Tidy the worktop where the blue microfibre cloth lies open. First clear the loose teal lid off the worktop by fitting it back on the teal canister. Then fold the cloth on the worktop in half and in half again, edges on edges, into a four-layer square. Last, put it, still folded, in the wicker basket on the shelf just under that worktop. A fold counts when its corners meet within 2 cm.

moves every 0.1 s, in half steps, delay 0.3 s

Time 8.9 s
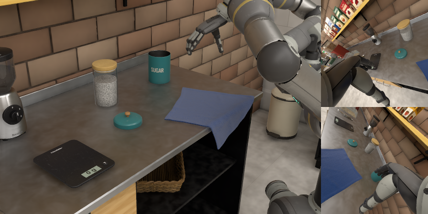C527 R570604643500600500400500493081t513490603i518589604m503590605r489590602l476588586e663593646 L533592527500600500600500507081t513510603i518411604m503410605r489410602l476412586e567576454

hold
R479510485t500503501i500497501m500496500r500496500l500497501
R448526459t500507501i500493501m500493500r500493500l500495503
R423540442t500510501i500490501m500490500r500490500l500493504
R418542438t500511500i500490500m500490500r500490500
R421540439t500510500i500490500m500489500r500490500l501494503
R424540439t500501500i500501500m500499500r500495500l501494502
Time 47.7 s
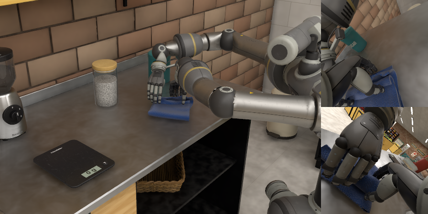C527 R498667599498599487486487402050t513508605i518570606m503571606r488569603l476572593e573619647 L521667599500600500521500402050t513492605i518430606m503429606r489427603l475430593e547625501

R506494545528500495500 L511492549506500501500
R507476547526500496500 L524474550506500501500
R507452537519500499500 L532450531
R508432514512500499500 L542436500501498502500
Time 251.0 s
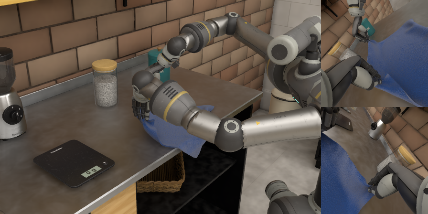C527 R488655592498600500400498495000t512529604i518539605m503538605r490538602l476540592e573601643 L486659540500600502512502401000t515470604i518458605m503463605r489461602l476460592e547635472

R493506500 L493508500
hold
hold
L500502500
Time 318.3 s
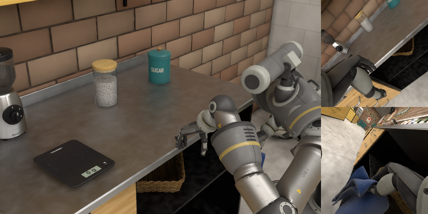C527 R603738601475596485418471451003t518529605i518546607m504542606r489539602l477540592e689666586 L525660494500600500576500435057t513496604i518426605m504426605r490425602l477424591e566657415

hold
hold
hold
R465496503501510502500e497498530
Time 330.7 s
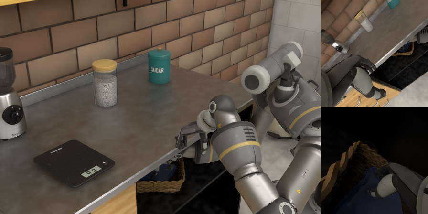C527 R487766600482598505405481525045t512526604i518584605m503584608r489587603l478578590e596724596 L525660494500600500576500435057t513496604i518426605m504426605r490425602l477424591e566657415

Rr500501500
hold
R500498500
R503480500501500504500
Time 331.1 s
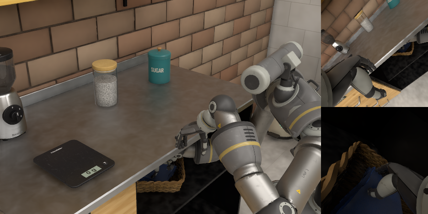C527 R487766600482598505405481525057t512526604i518594602m503597604r489594601l477583588e596724596 L525660494500600500576500435057t513496604i518426605m504426605r490425602l477424591e566657415

R507462500501498509500
R515450504504494512500
R525446511503490515500
R538446522503484518500
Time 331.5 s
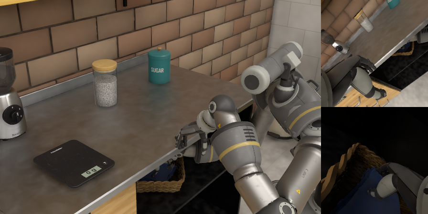C527 R487763600480598505406479525059t512525604i518596601m503598604r489595601l477585587e597724596 L525660494500600500576500435057t513496604i518426605m504426605r490425602l477424591e566657415

R549446526503478518500
R555444529502476520500
R552448527501478519500
R532468517501486512500
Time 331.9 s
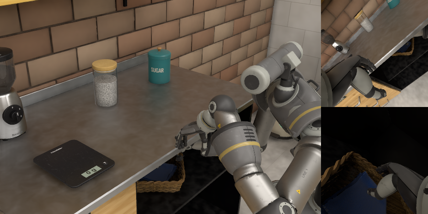C527 R493752603468595505407468516060t512524604i518596601m503598604r489595601l477585587e606723603 L525660494500600500576500435057t513496604i518426605m504426605r490425602l477424591e566657415

hold
R501500502
L500500500
R506500501
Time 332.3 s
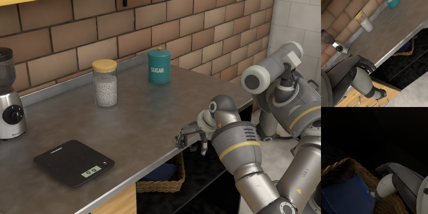C527 R502743607458591502409458503060t512524604i518596601m503598604r489595601l477585587e619717617 L525660494500600500576500435057t513496604i518426605m504426605r490425602l477424591e566657415

R530502501
R557502503
R571500503
R571500503
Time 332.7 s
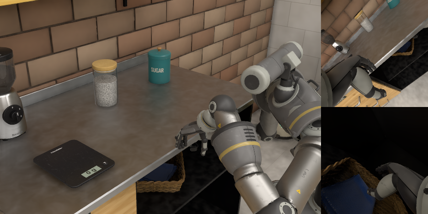C527 R503743608458591502409458503060t512524604i518596601m503598604r489595601l477585587e619716618 L525660494500600500576500435057t513496604i518426605m504426605r490425602l477424591e566657415

R571502503
R571500503
R572502504
R574502503
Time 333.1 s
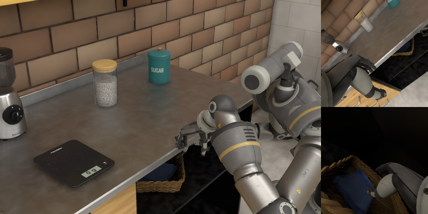C527 R517743608458591502409458503060t512524604i518596601m503598604r489595601l477585587e633713618 L525660494500600500576500435057t513496604i518426605m504426605r490425602l477424591e566657415

R571500503
R571500503
R572502504
R567502504
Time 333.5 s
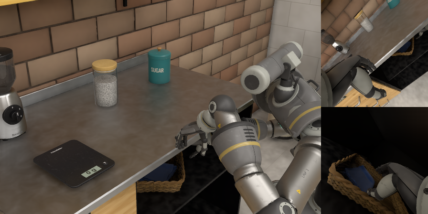C527 R533743609458591502409458503060t512524604i518596601m503598604r489595601l477585587e648707616 L525660494500600500576500435057t513496604i518426605m504426605r490425602l477424591e566657415

R541502502
R514502499
hold
hold
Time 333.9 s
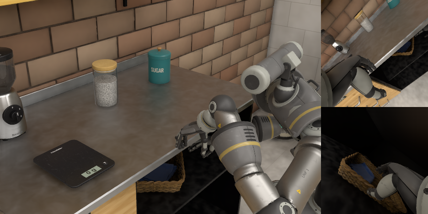C527 R547743609458591502409458503060t512524604i518596601m503598604r489595601l477585587e662697614 L525660494500600500576500435057t513496604i518426605m504426605r490425602l477424591e566657415

hold
hold
hold
hold
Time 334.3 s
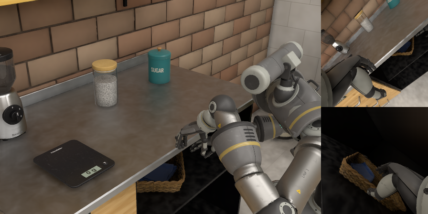C527 R548744609458591502409458503060t512524604i518596601m503598604r489595601l477585587e664696613 L525660494500600500576500435057t513496604i518426605m504426605r490425602l477424591e566657415

hold
hold
hold
hold
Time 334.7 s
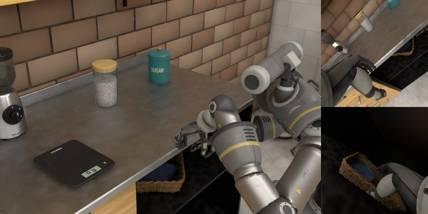C527 R548744609458591502409458503060t512524604i518596601m503598604r489595601l477585587e664696613 L525660494500600500576500435057t513496604i518426605m504426605r490425602l477424591e566657415

done
